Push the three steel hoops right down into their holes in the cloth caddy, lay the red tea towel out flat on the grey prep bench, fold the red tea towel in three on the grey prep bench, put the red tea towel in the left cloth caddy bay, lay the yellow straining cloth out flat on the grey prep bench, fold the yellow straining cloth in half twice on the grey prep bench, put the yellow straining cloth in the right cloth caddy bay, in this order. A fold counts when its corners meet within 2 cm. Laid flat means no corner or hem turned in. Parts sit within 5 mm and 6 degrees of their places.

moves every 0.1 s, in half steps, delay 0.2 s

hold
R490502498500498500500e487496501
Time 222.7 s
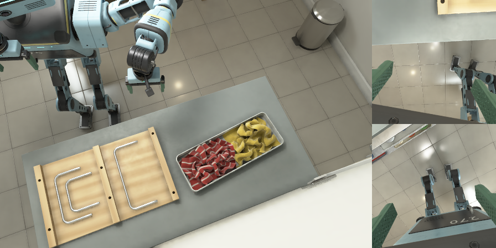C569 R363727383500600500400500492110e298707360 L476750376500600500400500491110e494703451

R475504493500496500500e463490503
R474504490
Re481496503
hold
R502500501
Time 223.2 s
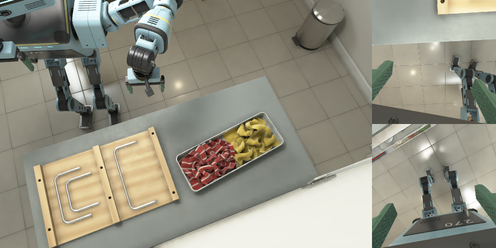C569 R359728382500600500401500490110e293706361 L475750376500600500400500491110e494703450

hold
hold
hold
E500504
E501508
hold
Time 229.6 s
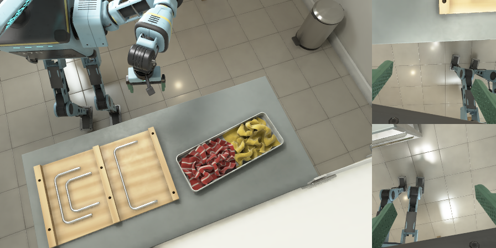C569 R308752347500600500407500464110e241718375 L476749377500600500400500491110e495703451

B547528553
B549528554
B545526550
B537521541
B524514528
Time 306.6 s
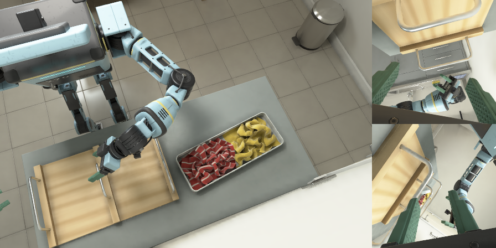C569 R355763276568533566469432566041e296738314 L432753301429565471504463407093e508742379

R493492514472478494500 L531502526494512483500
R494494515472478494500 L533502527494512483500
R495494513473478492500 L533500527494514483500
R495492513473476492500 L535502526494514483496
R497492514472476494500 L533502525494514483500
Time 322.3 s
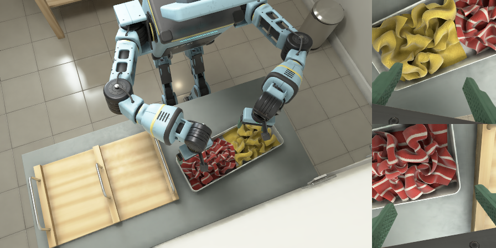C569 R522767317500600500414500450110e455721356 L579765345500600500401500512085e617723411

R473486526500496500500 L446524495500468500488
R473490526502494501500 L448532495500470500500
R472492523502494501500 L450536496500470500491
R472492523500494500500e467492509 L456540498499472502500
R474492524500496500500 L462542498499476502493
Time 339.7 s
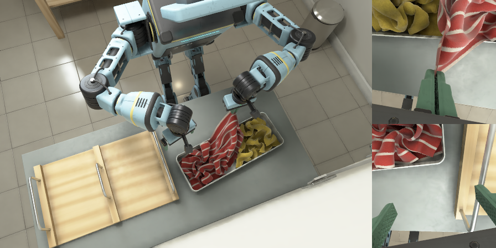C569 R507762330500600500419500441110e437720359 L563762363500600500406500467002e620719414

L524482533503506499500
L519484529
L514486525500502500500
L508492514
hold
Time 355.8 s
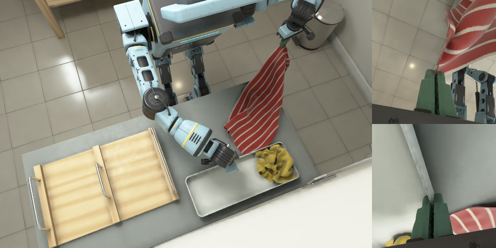C569 R565798318532594513464500593003e485740357 L625768448500600500414500449002e654740515

hold
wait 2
R500502500500502500514
R500502500500502500511
hold
hold
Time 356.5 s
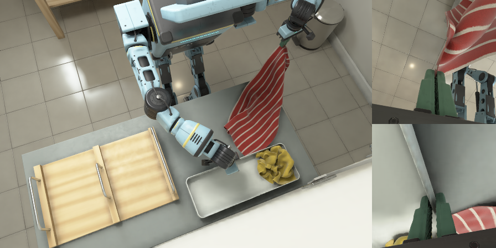C569 R565799317532594512464500593015e487741358 L625768448500600500414500449002e654740515

R500500500500500500508
hold
hold
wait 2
R496486499
R488468498500500500504
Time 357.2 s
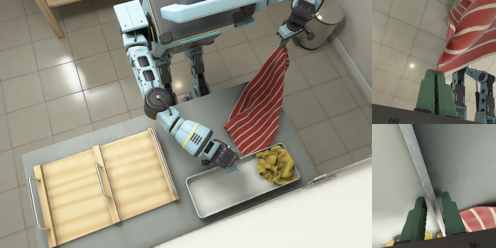C569 R565799317532594512464500593022e487741358 L625768448500600500414500449002e654740515

R481452499
R478448502
R482462502
hold
R500498500
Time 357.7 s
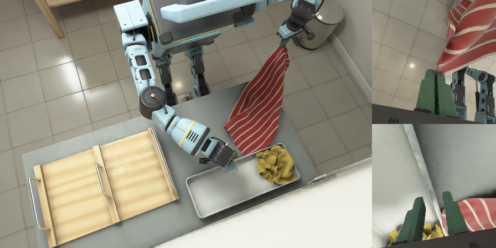C569 R562790317532594512464500593026e482736357 L625768448500600500414500449002e654740515

hold
R500500500500500500504
R498498506497494501500
R498496512494488504500
R497494518490482505500
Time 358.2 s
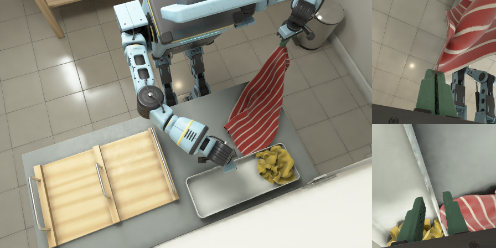C569 R561788317532594512464500593030e481734356 L625768448500600500414500449002e654740515

R495494524487476506500
R494490526486472508500
R496488528484470509505
R496488528484470509500
R494488528486470508505
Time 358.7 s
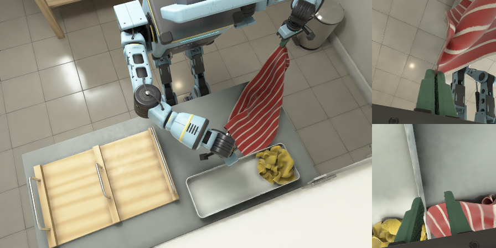C569 R559786323525596509448506585030e478731356 L625768448500600500414500449002e654740515

R494488526486470508500e494474504
R494490526486470510500 Le500500500
R494490526484470509500
R494496528486470508505
R496488528489470506500
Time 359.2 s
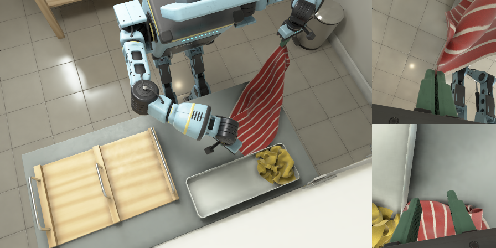C569 R558782330517599500425513565037e477725357 L625768448500600500414500449002e654739515

R493496536493470508504
R496500539495468507500
R498500538500468506503e501490503
R498502538502468507500
R498506538502466505503
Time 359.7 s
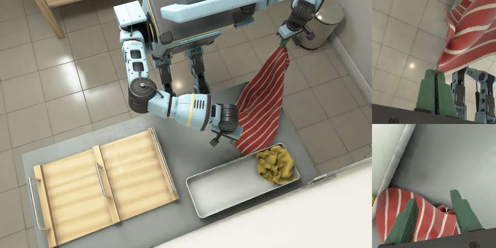C569 R557781339511599494409512539046e475722357 L625768448500600500414500449002e654740515

R498510540502466505500
R496504539500466506503
R496502539500466506500
R498504540502466507504
R496504537502468507500
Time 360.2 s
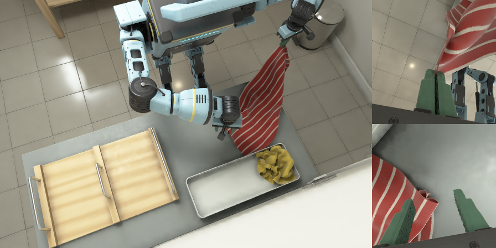C569 R556783348507600498401507511055e476721357 L625768448500600500414500449002e654739515

R495502535502468507500
R497502531500472504500
R496502526501480503500
R498502516501488503500
R500500506501494503504
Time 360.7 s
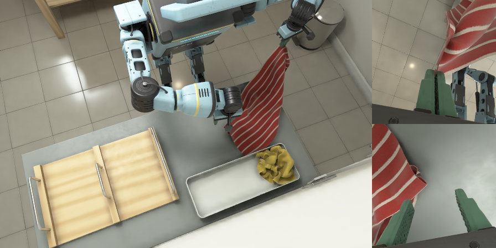C569 R555783358501600499402501480059e477721358 L625768448500600500414500449002e654739515

hold
hold
R500500500500502500497
hold
hold
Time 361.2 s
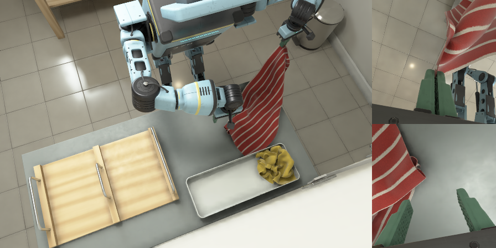C569 R555783361500600500404500472063e478721358 L625768448500600500414500449002e654739515

R501508503500494500490
R502518507500488500469
R506530513500482500500e506508500
R508536518500478500473 Le501504498
R508538518500474500500
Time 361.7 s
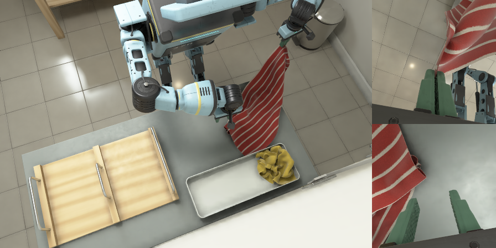C569 R555785362500600500405500470043e478722358 L625768448500600500414500449002e654739515

R508540518500476500492
R510534508498484499500
R507538498500490500500
R505530493
R505522493
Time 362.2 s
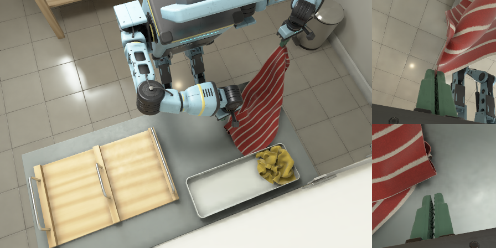C569 R557795366500600500413499450004e482728357 L625768448500600500414500449002e654740515

R508510486
R510504478
R514500475
R514498473e513498505
R516498470
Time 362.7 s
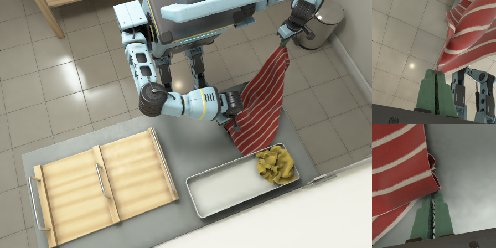C569 R559800363500600500414500448004e484731357 L625768448500600500414500449002e654740515

R516498470
R515498472
R514494469
R512496468
R513494466
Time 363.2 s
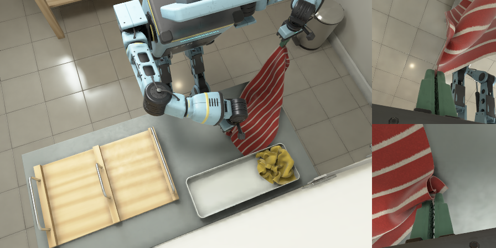C569 R563800356500600500414500448004e488732359 L625768448500600500414500449002e654739515

R515492467
R514492469
R514492473
R511490476498500499506
R504482489
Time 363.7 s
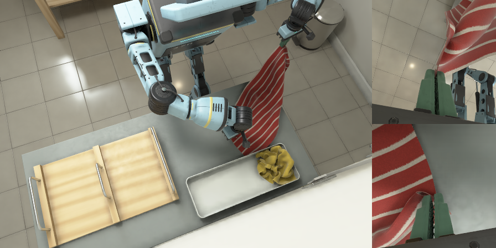C569 R567798346500600500414500448004e492733360 L625768448500600500414500449002e654739515

R495474502500500500514
R489468511
R485468516500500500511
R479472522
R473478526500500500512
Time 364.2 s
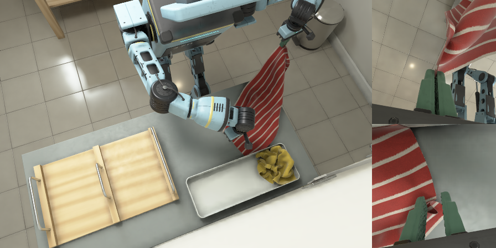C569 R567793344500600500414500448021e492731361 L625768448500600500414500449002e654739515

R471482530
R473486532500500500505
R479490528e478482496
R484492520
R491496512
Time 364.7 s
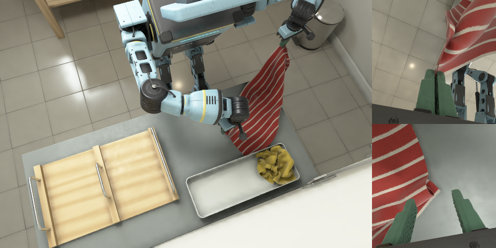C569 R561787352500600499414500448050e484726358 L625768448500600500414500449002e654739515

hold
hold
hold
hold
R497502501500508500503
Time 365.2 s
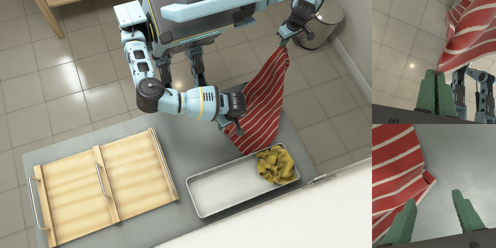C569 R558786355500600499414500448050e481724358 L625768448500600500414500449002e654740515

R495504502501516498495
R493508502501524498500
R493510502501528498493
R493512502501532498500
R491512501501532498497
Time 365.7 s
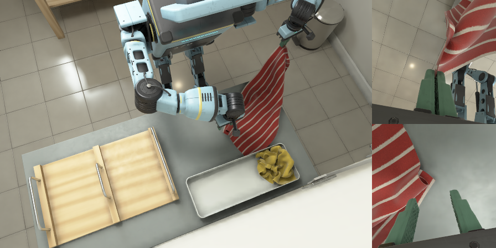C569 R557787355501600500409501458045e480724358 L625768448500600500414500449002e654740515

R491512501501532498500
R491510501501532498496
R491512501501532498500
R490512503501532498497
R490512503499534497500
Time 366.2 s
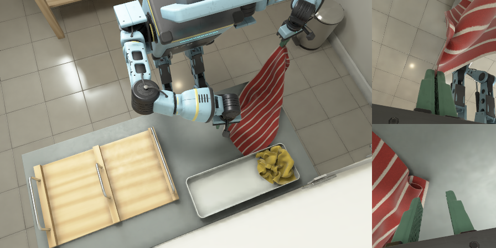C569 R555790355503600500401503490034e477725357 L625768448500600500414500449002e654740515

R491512501499532497496e492494499
R493512502501532498500
R492512503501530498500
R496520500501522498500
R498530499500514500500
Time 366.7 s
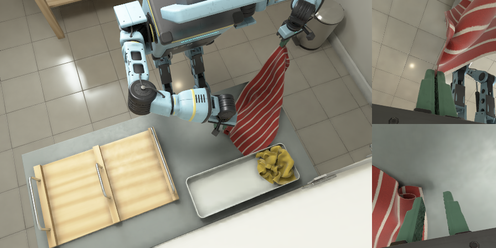C569 R553793356504600499402505521027e475724356 L625768448500600500414500449002e654740515

R502532501500506500500
R504524500500502500503
R510514497
R515506493500500500497
R521502491
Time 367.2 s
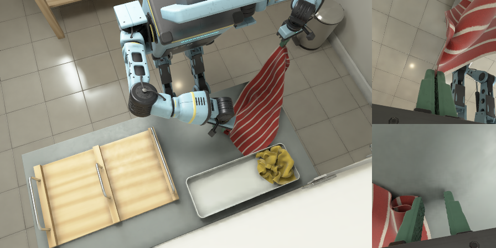C569 R553800356505600498405505530030e475728356 L625768448500600500414500449002e654740515

R523500491
R522502493
R519502496
R510506497
R504508500
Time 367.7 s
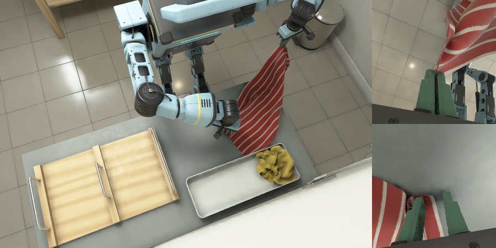C569 R558801354504600499405505530026e480729357 L625768448500600500414500449002e654740515

R502510501
R499508502
hold
hold
hold
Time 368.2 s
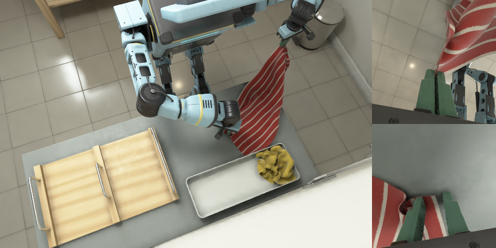C569 R559803354505600498405505530026e481731357 L625768448500600500414500449002e654740515

R500502500
R500502500500500500496
hold
R500502500500500500493
hold
R500500500500500500496
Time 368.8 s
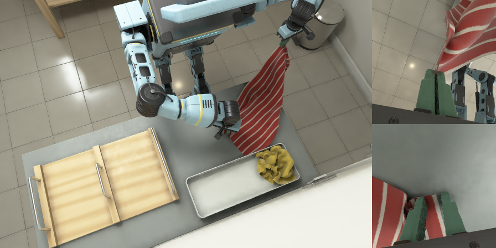C569 R559803354505600498405505530018e481731357 L625768448500600500414500449002e654740515

hold
R500502500500500500496
hold
R500502500500500500497
hold
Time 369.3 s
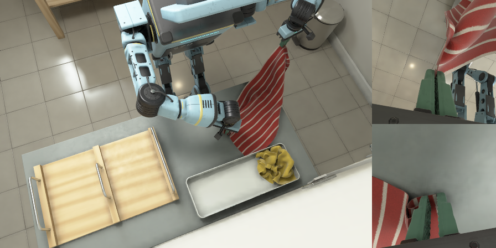C569 R559803354505600498405505530011e481731357 L625768448500600500414500449002e654740515

R500502500500500500497
hold
R500502500500500500504
R500502500500500500495
hold
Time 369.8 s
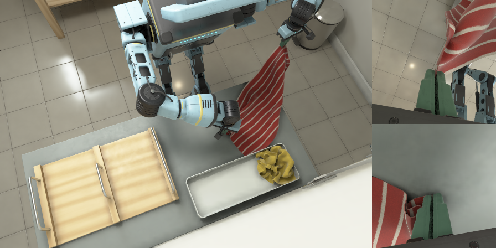C569 R559803354505600498405505530003e481731357 L625768448500600500414500449002e654740515

hold
hold
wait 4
R496494499500502500500 L500498496
R492486499499504502500 L497496492
R487476499501506503500 L494494489
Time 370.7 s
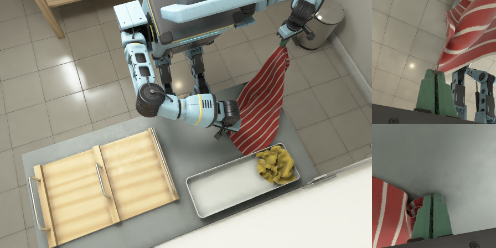C569 R559803354505600498405505530002e481731357 L625768448500600500414500449002e654740515

R485468501501508503500 L494492489
R481464499501510503500 L492490486500502500500
R477462500501512503500 L492490486
R474458501501512503500e476468501 L491490484500502500500
R472454500503514503500 L491488484500502500500
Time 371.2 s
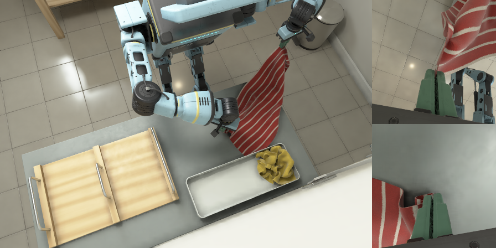C569 R555796354503600498407503536002e478727357 L623766445500600500414500449002e655738510

R472452500503514503500 L490488481500502500500
R468456500501514503500 L491486479500502500500
R469452497497514501500 L493478474498502499500
R468454494498514499500 L492472471496504499500
R467452492498516499500 L491468469494504498500
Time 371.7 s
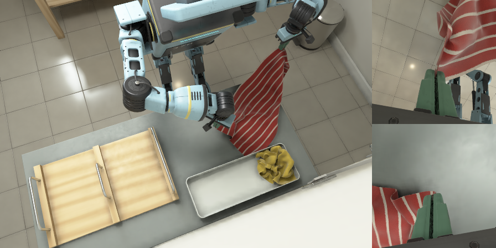C569 R548784354501600499412501548002e471719357 L621763441500600500413500451002e658735503

R463452490496516499500 L489468466494502498500
R464452493497516497500e458468510 L489468466496502499500
R466452493497516497500 L489466466496502499500e501474458
R467452492496516499500 L489466466494502498500
R466454489496516499500 L489466466494504498500
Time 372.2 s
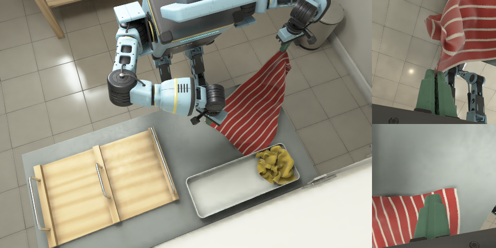C569 R537769352503600496421505562000e460711358 L618754431502600496411500454002e659731491

R463456490496516499500 L489468466496504499500
R462450492497516497500 L490464464496502499500
R462452494497516497500 L491466467496502499500
R462454494496516499500 L493468467494504498500
R464452495496516499500 L491466467494504498500e491474469
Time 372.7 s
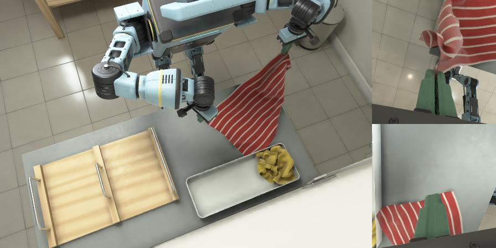C569 R527756349504600492432509573000e450705362 L615744421503600492410499456002e659724479

R466452493496516499500 L491464467494502498500
R465454491496516499500 L489466466494502498500e487470472
R468454488495514496500 L491470462e486466475
R475460486495512496500 L496474460495502496500
R482462485495510496500e486482514 L501476458493502495500
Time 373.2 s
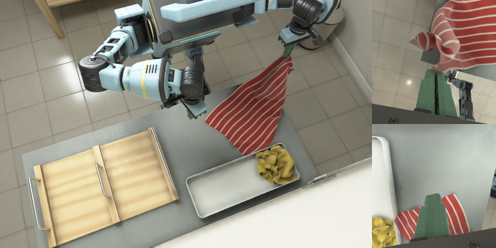C569 R518743347505599488444513582000e440701366 L613735412504599488409499459002e656717470

R487464482493508497500 L505478455493502497500
R489466483493506497500 L505478453493502497500
R489468483493508495500 L505476453491502496500
R487466482493508495500 L503474454491502496500
R487466482493508495500 L503474452493502497500
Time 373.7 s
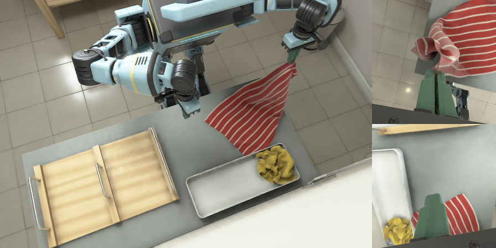C569 R514734343507598482451519585000e436697369 L613729401507598483408499460002e653712463

R489466483493508495500 L506476451493502495500
R489468483493508495500 L505478453493502495500
R488468480493506495500 L505478455491502496500
R488466480493506495500 L504478456491502496500e486484482
R489466483493508495500 L503478458493502497500
